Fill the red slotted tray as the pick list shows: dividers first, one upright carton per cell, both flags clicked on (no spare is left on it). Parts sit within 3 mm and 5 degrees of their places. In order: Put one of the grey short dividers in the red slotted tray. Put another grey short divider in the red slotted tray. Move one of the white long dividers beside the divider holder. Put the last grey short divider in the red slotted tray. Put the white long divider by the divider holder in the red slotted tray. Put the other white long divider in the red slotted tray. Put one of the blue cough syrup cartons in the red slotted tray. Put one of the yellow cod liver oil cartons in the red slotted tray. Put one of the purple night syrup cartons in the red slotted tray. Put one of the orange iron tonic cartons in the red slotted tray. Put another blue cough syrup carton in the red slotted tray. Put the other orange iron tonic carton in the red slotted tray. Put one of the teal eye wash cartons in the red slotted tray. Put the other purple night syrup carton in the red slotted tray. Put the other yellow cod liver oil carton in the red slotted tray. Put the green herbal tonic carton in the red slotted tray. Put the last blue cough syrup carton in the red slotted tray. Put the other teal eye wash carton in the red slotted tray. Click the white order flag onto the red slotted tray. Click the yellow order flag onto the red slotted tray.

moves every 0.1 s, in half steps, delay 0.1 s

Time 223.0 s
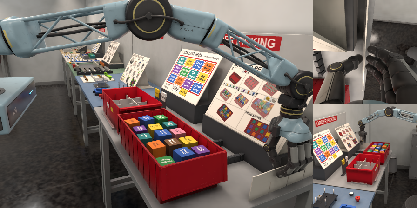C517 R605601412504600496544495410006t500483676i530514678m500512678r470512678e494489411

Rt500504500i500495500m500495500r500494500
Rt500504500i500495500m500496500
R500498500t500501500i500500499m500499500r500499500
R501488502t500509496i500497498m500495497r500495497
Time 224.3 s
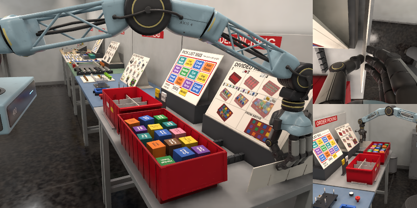C517 R605595412504600496544495410000t500488675i530509677m500508678r470507677e493486411

R498446499
R485410491
R468396482
R452394467e458384476
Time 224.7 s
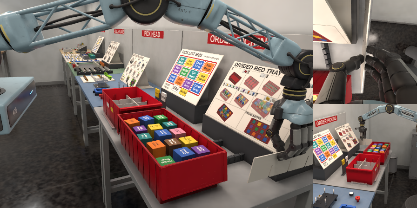C517 R603583411504600496544495410000t500488675i530509677m500508678r470507677e491480411

R437406459
R424424454
R412438455
R398450459
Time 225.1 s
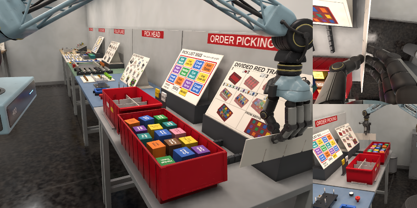C517 R590566403505600496544494410000t500488675i530509677m500508678r470507677e481455406

R388460461
R378468477
R370474495
R371480520501496502500
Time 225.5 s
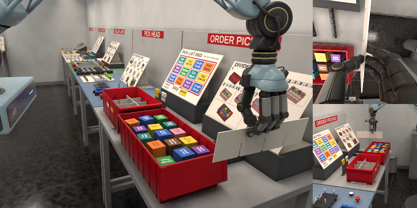C517 R567559397505600496544494410000t500488675i530509677m500508678r470507677e466434403

R374486542501492502500
R386490561501484502500e427438515
R394492578499476502500e434448516
R403496588499470502500e443458519
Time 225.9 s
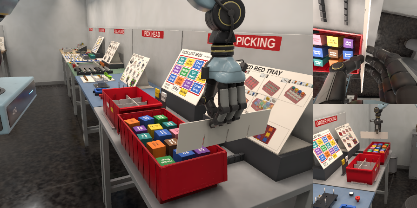C517 R541556408506600496553494415000t500488675i530509677m500508678r470507677e446415406

R410502598501468502500e451466525
R420504604502468501500
R427502608502468501500
R434498611501468502500
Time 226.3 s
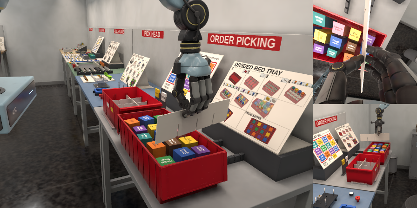C517 R526556426506600498568494427000t500488675i530509677m500508678r470507677e438410410

R440498615500468500500
R445498618500468500500
R445500618502468499500
R446498616502468499500
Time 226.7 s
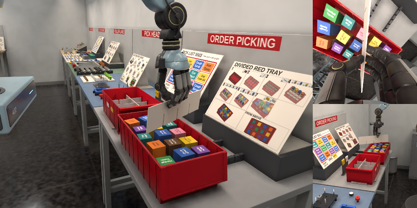C517 R512556452507600499584494447000t500488675i530509677m500508678r470507677e431407419

R444500616502468499500m500487494r500490496
R445498618500468500500
R443498621500468500500e490502534
R443498621502468499500e494506533
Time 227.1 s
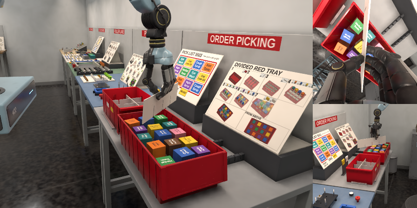C517 R503556473507600500593493464000t500488675i530509677m500508678r470507677e429406425

R445500620501468498500e498508538
R447500620501468498500
R446500618499468498500
R446500616499468498500
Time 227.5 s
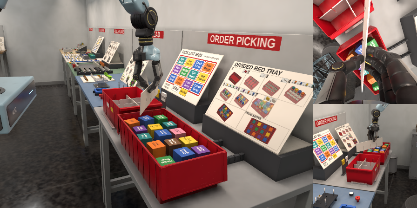C517 R490556500509600502599492489000t500488675i530509677m500508678r470507677e428408436

R446500616501468498500
R443500619501468498500
R438500618501468498500
R433500613501468498500
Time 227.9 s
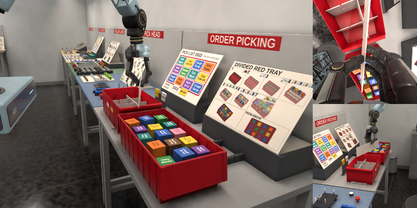C517 R479556523510599503599490511000t500488675i530509677m500508678r470507677e427411446

R429500608501468498500
R427502598499474498500e492520548
R425510592499482498500
R440522570502490499500
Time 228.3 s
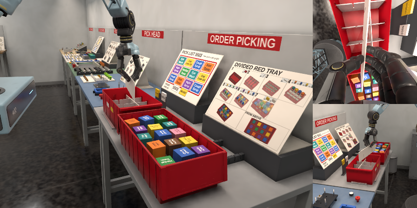C517 R464557544510599504595489529000t500488675i530509677m500508678r470507677e425416457

R461534541502496499500
R485530514
hold
hold
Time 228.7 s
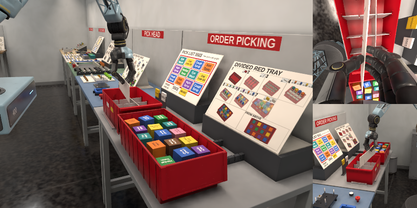C517 R459563550510599505595489530000t500488675i530509677m500508678r470507677e425419463

hold
R499498498
R498502499
R495512497504500501500
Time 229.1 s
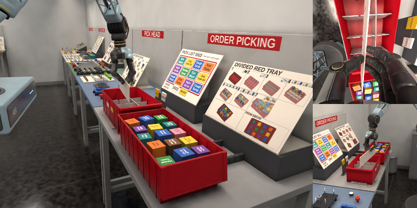C517 R459562550510599505595489530000t500488675i530509677m500508678r470507677e425418462

R495524497508498500500
R499534496506492500500
R504536499504484499500
R506534500500478500500
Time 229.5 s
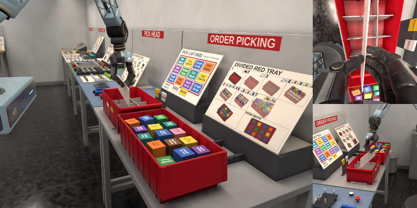C517 R459568549510599509593487535000t500488675i530509677m500508678r470507677e427420463

R506532500500478500500
R504524501
R502522499
R500516500
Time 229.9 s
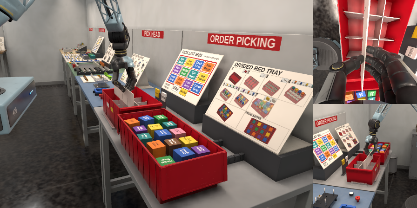C517 R460574550509599510589487544000t500488675i530509677m500508678r470507677e430423465

R499514498
hold
R499502498
hold
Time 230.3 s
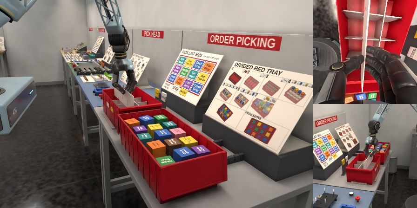C517 R460576550509599510589487544000t500488675i530509677m500508678r470507677e431424466

hold
R502508499
R502518499
R502530499
R501536498499498502500
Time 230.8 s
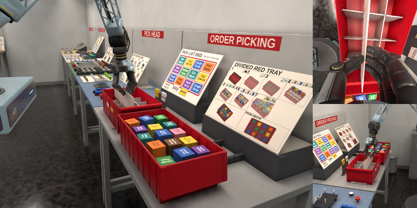C517 R460578550509599510589487544000t500488675i530509677m500508678r470507677e431425466

R501548498499498504500
R504560499498500507500e535540522
R504568499e538546525
R504564499497500505500e533544522
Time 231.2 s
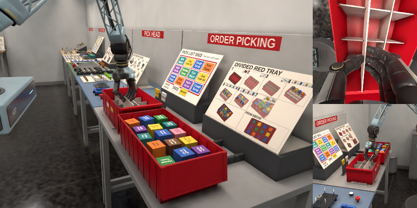C517 R460591550506599508589491544000t500488675i530509677m500508678r470507678e437433472

R500550500499500504500
R500536500
R498526501
R498520501
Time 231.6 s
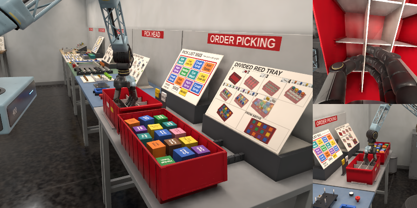C517 R460599550504600508589493544000t500488675i530509677m500508678r470507678e440439475

R498512501
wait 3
R499502498t500516493i500492497m500490496r500492497
Rt500505498i500497499m500496499r500497499
Rt500499500i500501500m500501500r500501500
hold
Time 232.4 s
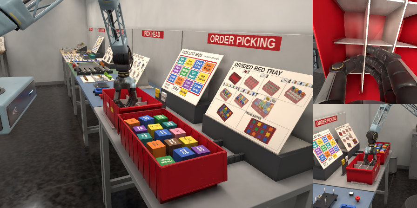C517 R460600550504600508589493544000t500487675i530509677m500508678r470508678e440439476

Ri500501500r500501500
Rt500499500i500501500m500501500r500501500
Rt500497500i500503500m500503500r500503500
Rt500496500i500504500m500505500r500504500
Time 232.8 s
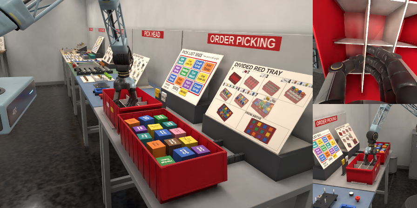C517 R460600550504600508589493544003t500485675i530511677m500510678r470510678e441440476

Rm500504500
Ri500503500m500505500r500505500
R498496501i500502500r500504500
R498476501i500502500r500504500
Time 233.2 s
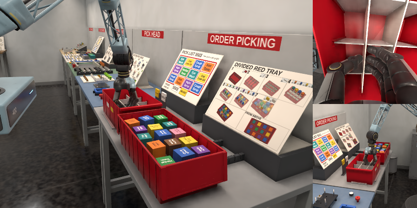C517 R460600550504600508589493544011t500482675i530515677m500516678r470515678e441439476

R499454498500498500500t500498500i500503500m500503500r500504500
R506428490498490501500t500496500i500504500m500504500r500504500
R513418478498478499500t500497501i500503501m500502500
R527422447498466499500t500495501i500505501m500505500r500505500
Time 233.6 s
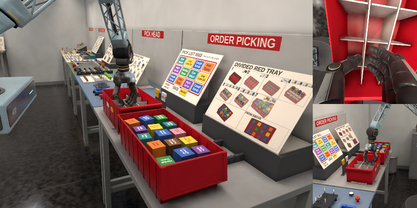C517 R460590549503600508587493548016t500480675i530518677m500519678r470519678e439435471

R541436413498458499500t500497500i500503500m500502500r500503500
R555456388496454499500t500494500i500505500m500505500r500505500e540466392
R558474383496452499500t500498500i500501500m500501500r500501500
R559490381496450501500t500496500i500504500m500504500r500504500
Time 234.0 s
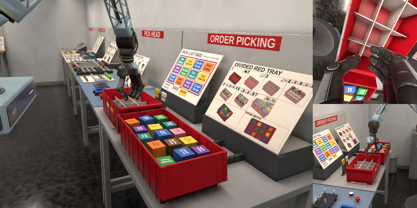C517 R470578529503600507566493574025t500475676i530523678m500523678r470523678e445424448

R557498381496452501500t500494500i500507500m500507500r500506500
R559498379496452501500t500490500i500510500m500510500r500509500
R557498381496452499500t500488500i500511500m500511500r500511500
R555498382498454499500i500509500m500509500r500509500
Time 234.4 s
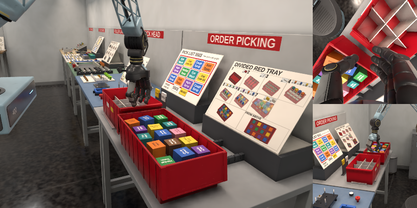C517 R480577508501600506541494591039t500468676i530530678m500530678r470530678e450423434

R554502382498454499500t500494500e527504400
R554500382498454501500
R554500382496452501500
R556498384496452499500
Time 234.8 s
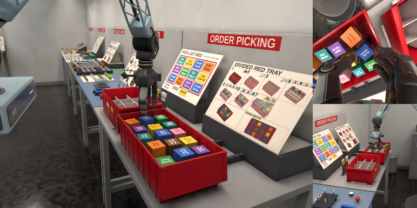C517 R491577484500600505510495599053t500461676i530537678m500537678r470537678e455423413

R555498382498452499500
R555504382498454501500
R550510385498456501500e514524403
R538520417498466501500e516528429
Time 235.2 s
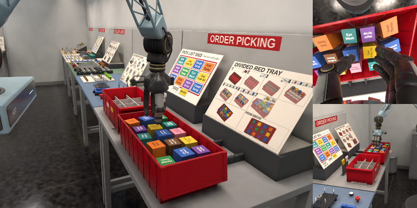C517 R503578457499600503473496596053t500461676i530537678m500537678r470537678e458426388

R523526453498476501500
R509520481498488501500
hold
R500500500499500498500
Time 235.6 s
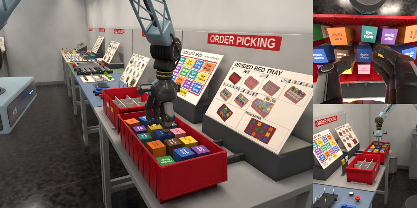C517 R506582451498600503462497592053t500461676i530537678m500537678r470537678e460430383

hold
hold
R498514499
R497528497
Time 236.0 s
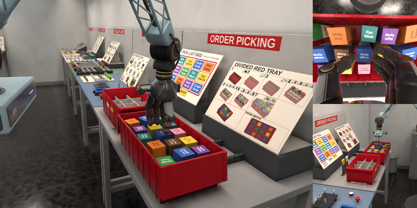C517 R507582451499600503462497593053t500461676i530537678m500537678r470537678e460430383

R498534499
R500530500
R498526499500502500500
R498522501
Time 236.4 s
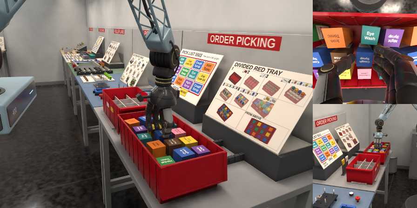C517 R506588451499600503462497593053t500461676i530537678m500537678r470537678e463432385

R498512501
hold
hold
Rt500501500i500498500m500499500r500499500
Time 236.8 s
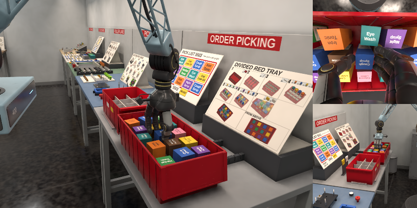C517 R506590451499600503463497593053t500461676i530537678m500537678r470537678e464434386

Rt500505500i500495500m500495500r500496500
hold
Rt500501500i500499500m500500501r500501500
Rt500508498i500497499m500497499r500496499
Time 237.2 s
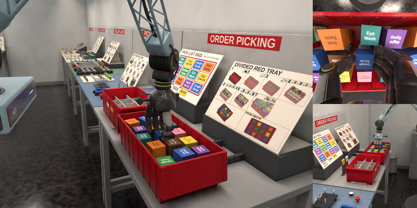C517 R506590451499600503463497593050t500463676i530534678m500535678r470535678e464434386

Rt500517495i500493498m500492498r500492498
R500498500t500522493i500490497m500488497r500488497
R500486500t500519494
R499468498t500518495i500495499m500486497r500487497
